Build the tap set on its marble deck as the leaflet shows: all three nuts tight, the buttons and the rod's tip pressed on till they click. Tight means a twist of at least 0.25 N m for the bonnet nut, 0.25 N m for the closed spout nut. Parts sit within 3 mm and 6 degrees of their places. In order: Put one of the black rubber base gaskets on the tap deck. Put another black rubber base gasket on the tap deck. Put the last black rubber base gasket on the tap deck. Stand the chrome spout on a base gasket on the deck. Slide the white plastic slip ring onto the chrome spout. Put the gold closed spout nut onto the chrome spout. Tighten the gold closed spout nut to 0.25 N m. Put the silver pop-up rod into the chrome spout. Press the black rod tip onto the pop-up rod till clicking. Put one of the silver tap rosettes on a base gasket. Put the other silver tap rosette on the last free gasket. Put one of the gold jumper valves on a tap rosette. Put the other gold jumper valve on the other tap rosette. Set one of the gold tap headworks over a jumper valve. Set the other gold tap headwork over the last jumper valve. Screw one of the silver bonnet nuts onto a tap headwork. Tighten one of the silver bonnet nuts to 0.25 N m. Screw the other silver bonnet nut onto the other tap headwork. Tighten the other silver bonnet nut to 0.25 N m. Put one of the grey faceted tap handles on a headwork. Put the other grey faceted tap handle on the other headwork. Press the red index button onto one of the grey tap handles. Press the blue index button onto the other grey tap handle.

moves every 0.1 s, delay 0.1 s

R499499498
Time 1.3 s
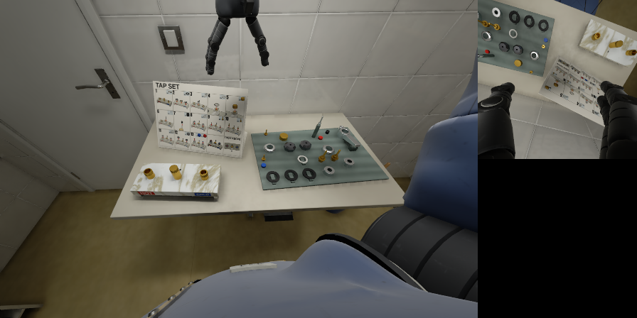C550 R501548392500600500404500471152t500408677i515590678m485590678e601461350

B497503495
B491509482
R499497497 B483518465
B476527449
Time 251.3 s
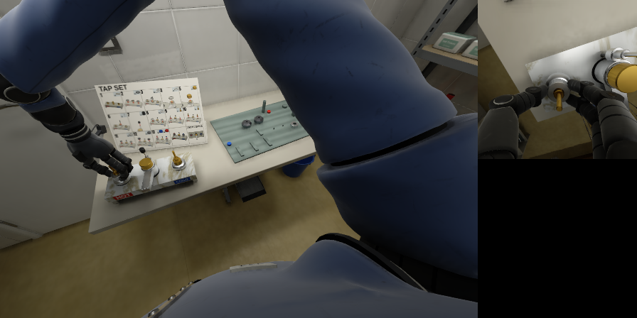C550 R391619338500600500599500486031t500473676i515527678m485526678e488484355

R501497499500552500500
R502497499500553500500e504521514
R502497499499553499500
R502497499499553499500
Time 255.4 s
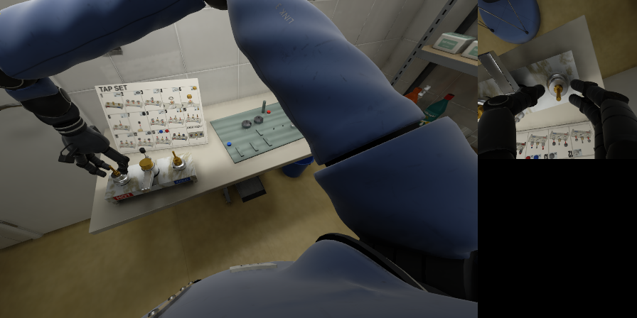C550 R392611337500600500400500505045t500465676i515534678m485533678e492499366

R523468510t500499501i500501500m500501500e526462493
R538481519500499500500e540473504
R551486527500497500500t500499500e552485515
R558490531500496500500e559492519
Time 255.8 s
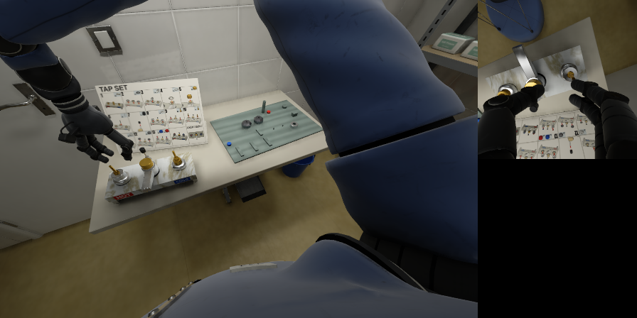C549 R403599343499600500400499504047t500465677i515534678m485534678e503484365

R561493531500495499500e561494517
R562498530500493499500e561497514
R560503530500492499500e560500512
R559507530500491499500e559503511
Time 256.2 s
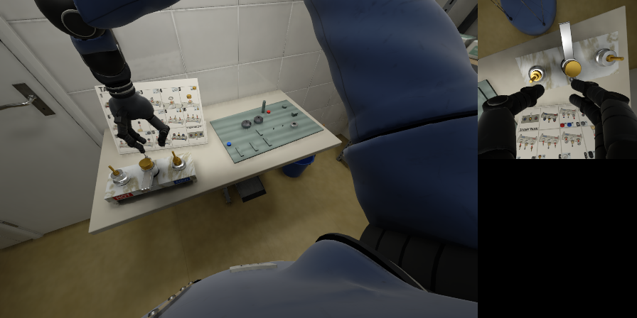C550 R429597356499600500400499495047t500464676i515534678m485534678e529481371

R559510530500490499500e558505509
R560511531500489499500e559506506
R560511530500488500500e559507503
R560511530500488500500e559508501
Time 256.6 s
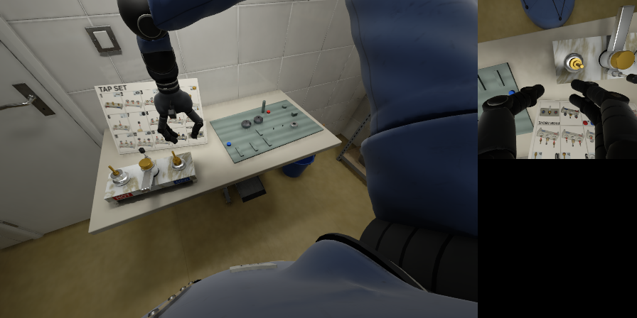C550 R454602369499600499402499481047t500464676i515534678m485534678e554482375

R560511530501488499500e557509499
R560511531501487499500e555510497
R559511530501487499500e554510494
R559511530501487500500e553511492
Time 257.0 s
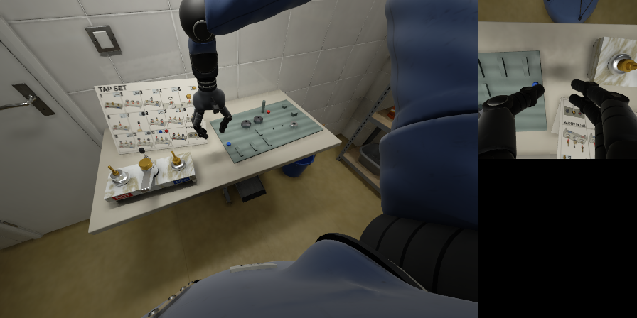C550 R479607382498600499407498463047t500464676i515534678m485534678e579486374

R559512530500487499500e552513491
R559511530500487499500e549512489
R560511530501488499500e547513487
R560510530501488500500e546513486
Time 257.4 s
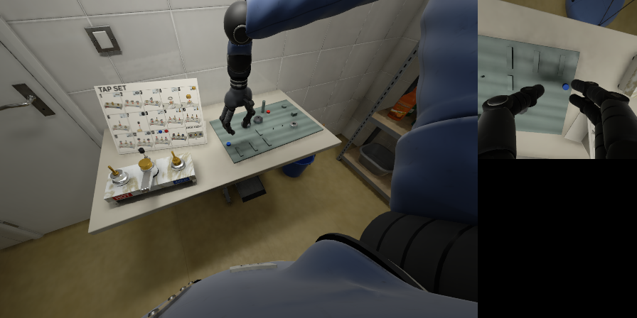C550 R504613395498600498416497446047t500464676i515534678m485534678e601490370

R560511530501488499500e542513486
R559511530501489499500e538514486
R559511530501490499500e536513485
R560510531501491499500e533514486
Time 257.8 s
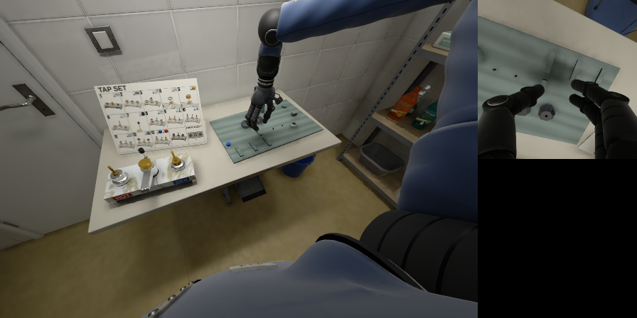C550 R528618408498600498426497432047t500464676i515534678m485534678e619495364

R560511530500492499500e530514487
R558511530500493499500e532525489
R559511530501494499500e531529490
R557511528501496499500e525523490
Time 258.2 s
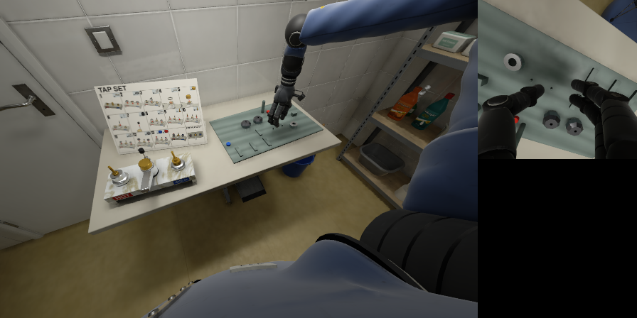C550 R553623421497600497435496424047t500464676i515534678m485534678e633502358

R551509525501497499500e516513492
R539506520
R528503515
R516502508
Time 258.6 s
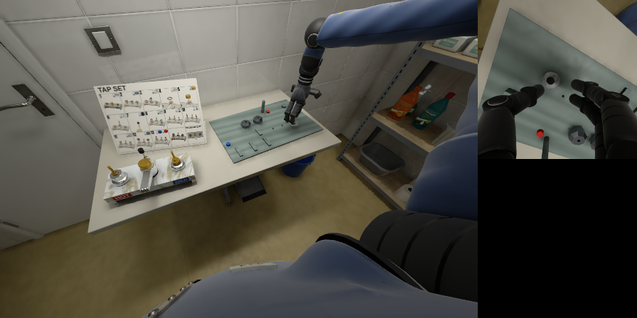C550 R573627431497600497438496422047t500464676i515534678m485534678e641509354

R506499503
R500498500
hold
hold
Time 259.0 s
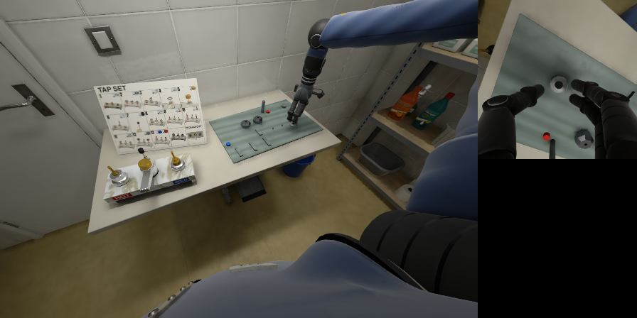C550 R576628432498600498438497422047t500464676i515534678m485534678e643510353

hold
R499498499
R498497499
hold
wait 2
